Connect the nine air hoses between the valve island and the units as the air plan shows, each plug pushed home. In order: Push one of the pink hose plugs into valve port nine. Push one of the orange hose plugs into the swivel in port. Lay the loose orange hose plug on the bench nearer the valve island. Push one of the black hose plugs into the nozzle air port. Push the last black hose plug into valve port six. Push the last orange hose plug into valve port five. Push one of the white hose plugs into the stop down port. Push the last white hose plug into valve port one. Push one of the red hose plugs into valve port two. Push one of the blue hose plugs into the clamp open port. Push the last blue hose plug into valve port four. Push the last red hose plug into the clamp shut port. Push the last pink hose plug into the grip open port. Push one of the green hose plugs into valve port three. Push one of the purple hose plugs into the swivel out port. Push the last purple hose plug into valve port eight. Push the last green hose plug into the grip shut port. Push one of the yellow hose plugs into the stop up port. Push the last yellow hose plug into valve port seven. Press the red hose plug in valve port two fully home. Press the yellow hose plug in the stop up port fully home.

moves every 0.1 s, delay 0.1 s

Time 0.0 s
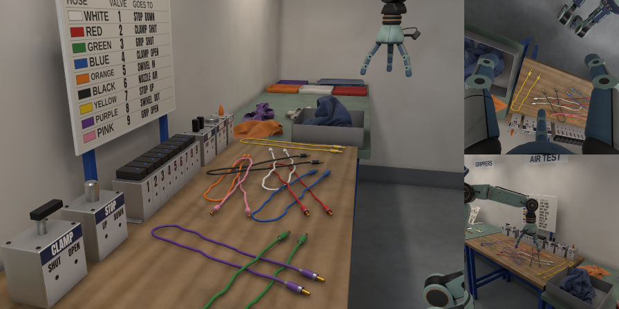C518 R632543604500600500458500409142t500418647i571541647m429541647e680469533

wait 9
Rt500501500i499499500m501499500
Rt500503500i495497501m505497501
Rt500521506i480488506m520488506
Rt500524506i480488505m520488505
Rt500522505i479488504m521488504
Rt500513501i479488501m521488501
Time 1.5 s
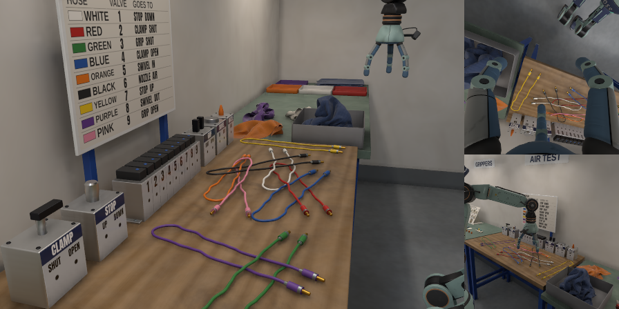C518 R632543604500600500458500409106t500439652i553530652m447530652e680469533

Rt500508500i479489500m521489500
Rt500507499i480489498m520489498
Rt500508498i481489496m518490497
Rt500510497i482490496m517490497
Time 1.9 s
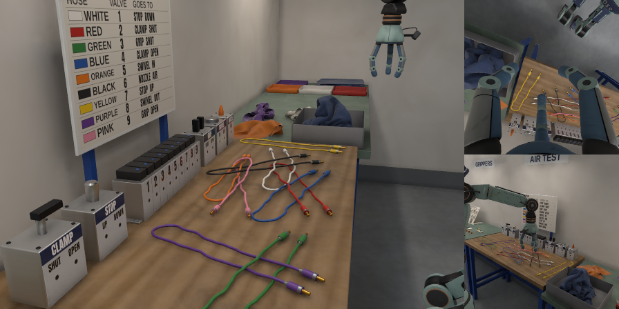C518 R632543604500600500458500409062t500451652i529517651m471517651e680469533

Rt500511496i485491496m515491497
Rt500510496i489494498m513492497
Ri494496498
Rm505497498
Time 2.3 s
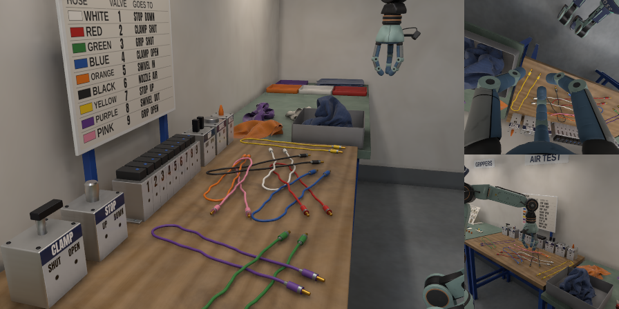C518 R632543604500600500458500409026t500464648i512507648m488507648e680469533

hold
hold
hold
B503501501
B511505504
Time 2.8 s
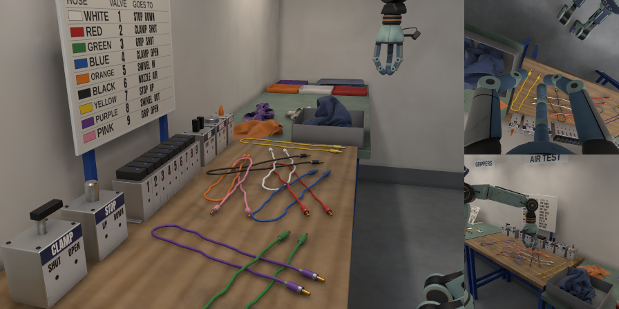C518 R632543604500600500458500409021t500466647i511506647m491505647e680469533

B522511509
B534518513
B544523517
B550526520
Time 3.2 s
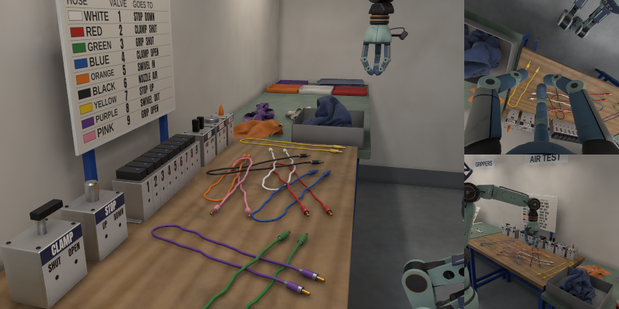C518 R617543602500600500460500408021t500466647i511506647m491505647e670469533

B554528521
B555528522
B553527521
B549525520
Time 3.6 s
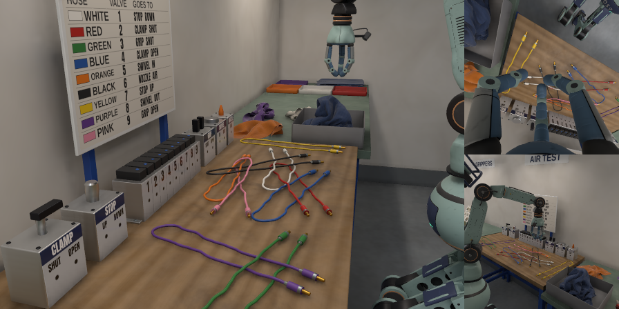C518 R581543595500600500467500406021t500466647i511506647m491505647e637469529

B544523517
B535518514
B524512510
B512506505
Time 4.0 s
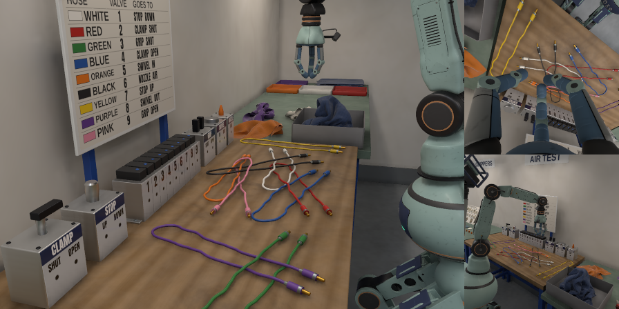C518 R560543589501600500471500404021t500466647i511506647m491505647e619469526

hold
hold
hold
hold
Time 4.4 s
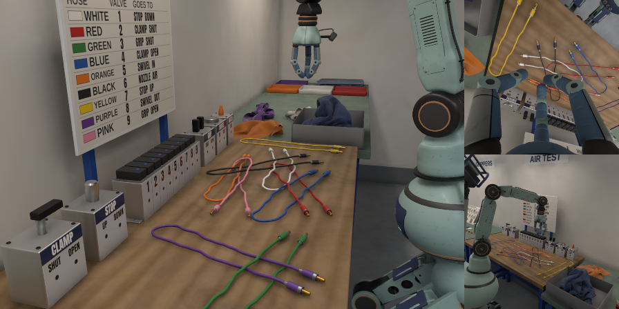C518 R561543589500600500471500404021t500466647i511506647m491505647e618469526

hold
hold
hold
R500502500
R500507500e500507500
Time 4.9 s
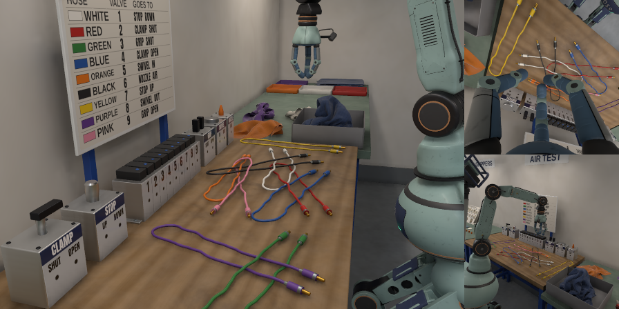C518 R560543589500600500471500404021t500466647i511506647m491505647e618469526

R500514500e499515500
R501521500e499520500
R500525500e498520500
R499525500e498520500
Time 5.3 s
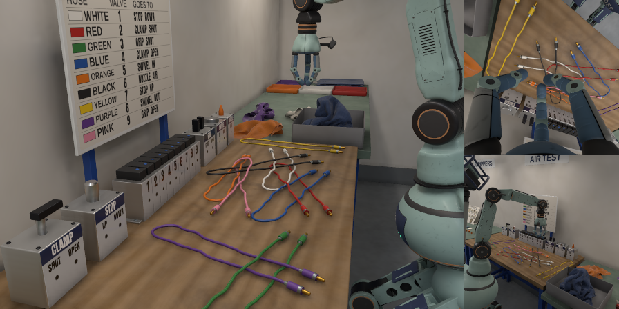C518 R560552589500600500471500404021t500466647i511506647m491505647e618476526

R499522500e498520499
R500522500e498521499
R500521500e498521499
R500521500e498521499
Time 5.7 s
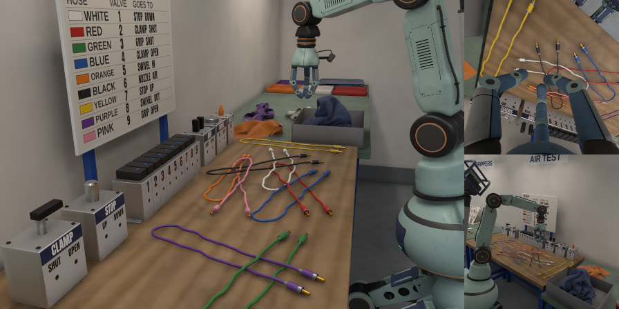C518 R560562589500600500471500404021t500466647i511506647m491505647e617485526

R500519500e498521499
R500520500e497522498
R499521500e497522498
R500521500e497522498
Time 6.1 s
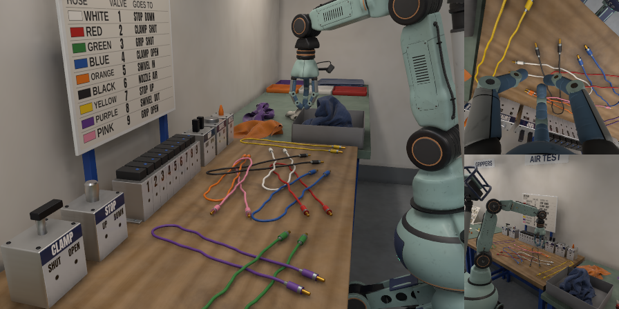C518 R560571589500600500472500404021t500466647i511506647m491505647e616495525

R501517500e498522497
R501511500e498521496
hold
hold
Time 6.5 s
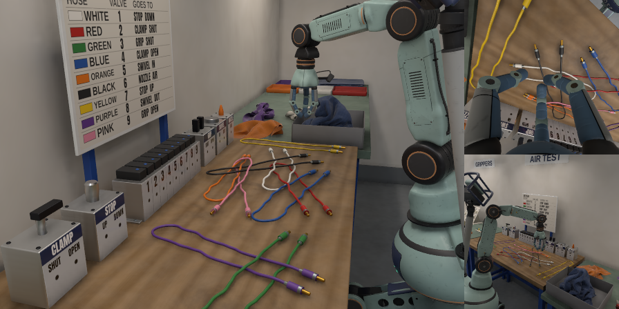C518 R560576589500600500471500404021t500466647i511506647m491505647e615503523

hold
R500502500
hold
R500500499
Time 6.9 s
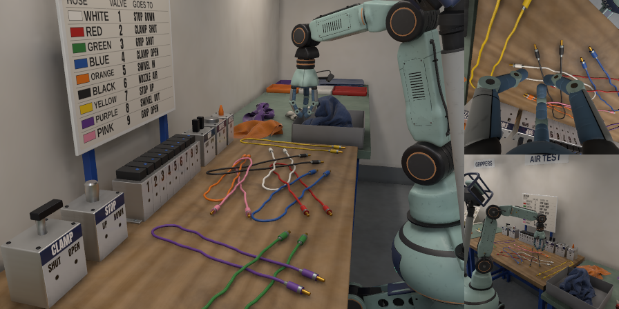C518 R560576589500600500471500404021t500466647i511506647m491505647e615502524

R496499494500499500500
R491497486500497501500
R481498471500492503500
R473502458501487505500
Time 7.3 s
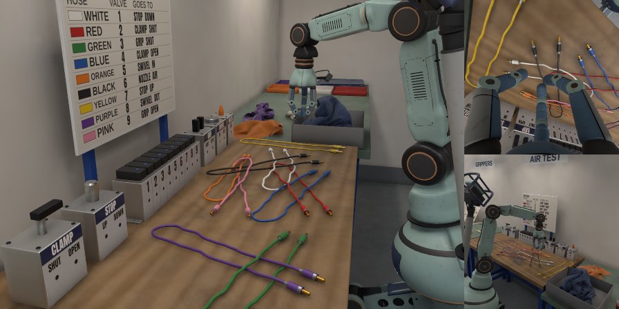C518 R556575583498600500477500403021t500466647i511506647m491505647e617502521

R469505449501483506500
R467507447500481507500
R466509447499479508500
R466510447498479508500
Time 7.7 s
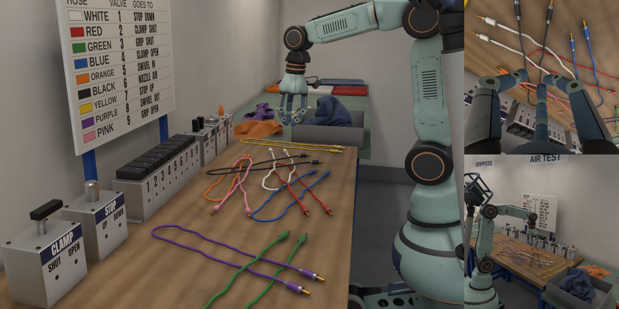C518 R542578560489599500505500400021t500466647i511506647m491505647e623500519

R467511447497479508500
R466512447496478508500
R466512447496478508500
R466513448496478508500
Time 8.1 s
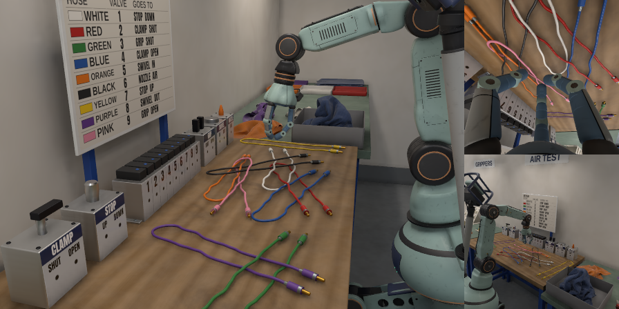C518 R527583537480598491536499407021t500466647i511506647m491505647e621501522

R466514449495478508500
R465515449494478507500
R465515449494479506500
R465517449494479506500
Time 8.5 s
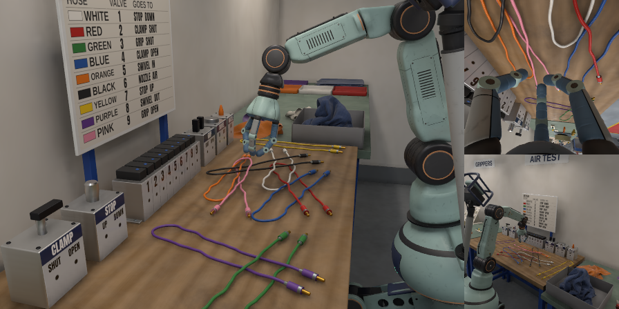C518 R512589515476594477564497423021t500466647i511506647m492505647e609504524

R465518450493480506500
R465520451493480505500
R468521456494484504500
R473521462495488503500
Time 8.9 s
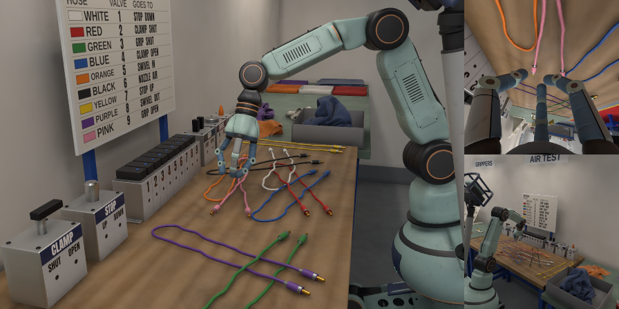C518 R498597494479591463583496444021t500466647i511506647m492505647e592511522

R483518475497493502500
R490515487
R496508495499499501500
hold
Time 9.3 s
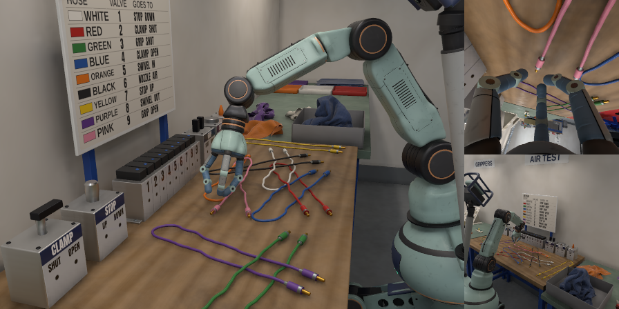C518 R493602486480589460586496450021t500466647i511506647m492505647e586514520

R500501500
hold
hold
hold
R500507499499501501500
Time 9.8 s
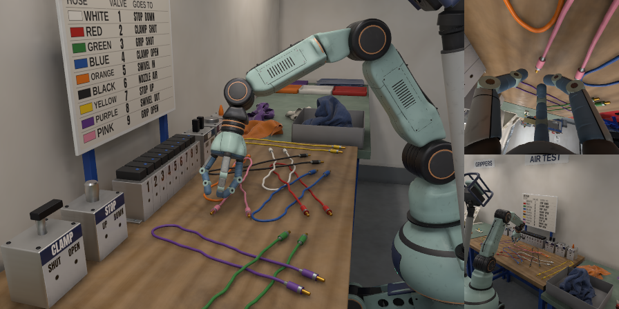C518 R493603486480589459587497450021t500466647i511506647m492505647e585515520

R501515498498502501500
R501519498497503501500
R501517498498503502500
R501510499
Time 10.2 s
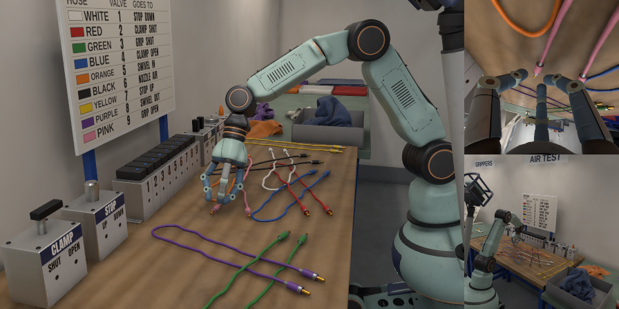C518 R493609485477587457585496448021t500466647i511506647m492505647e584515520

hold
R500501500499500500500
hold
hold
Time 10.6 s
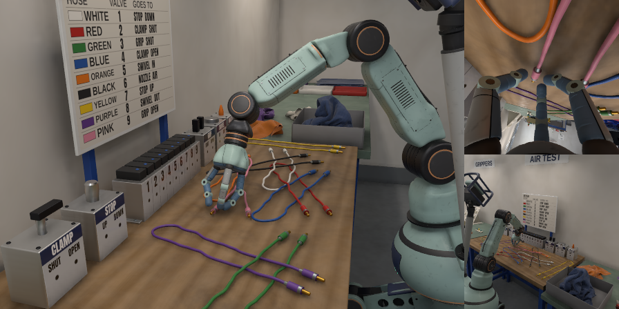C518 R493610485476587456585497447021t500466647i511506647m492505647e584515520

hold
R500502500
R500504500
R500504500
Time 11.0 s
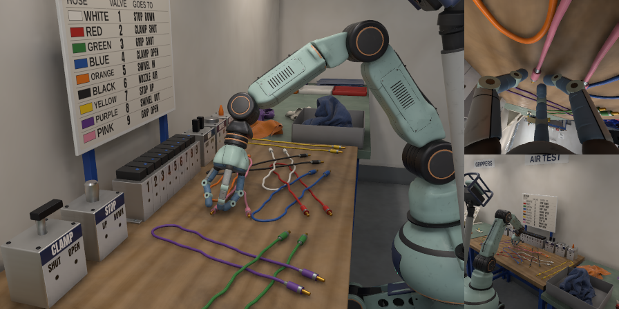C518 R493611485476587456585496447021t500466647i511506647m492505647e584516520

R500504500
R500505500
R500500500
Ri503501502
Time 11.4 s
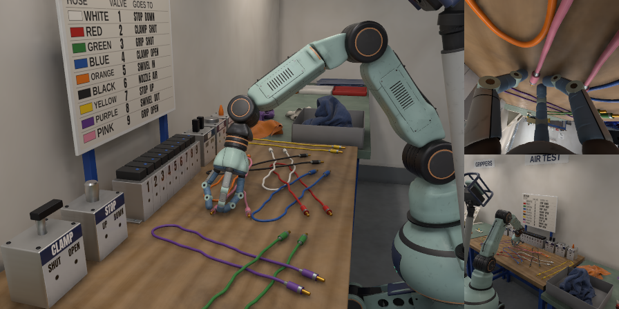C518 R493612485476587456585497447020t500466647i509505646m492505647e583516520

R500499500i503501502
Ri501501501
Ri502501501
hold
Rt500504500i499499500
R501501501t500513500
R501502502501500500500t500513500
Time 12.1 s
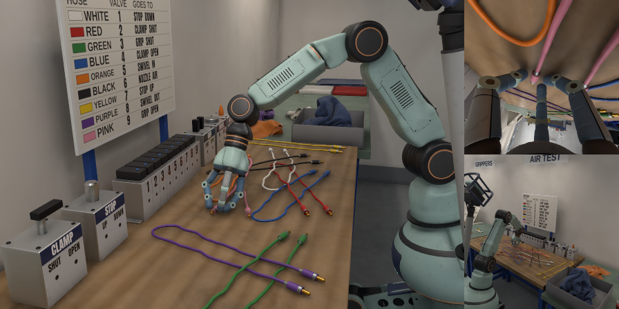C518 R493612485476587456585496447019t500468647i509505647m492505647e584516520

R500503502t500513499
R500504501t500513499
R500505500t500509496i490493494m512493493
R501507499500500499500t500518489i477485481m525484480
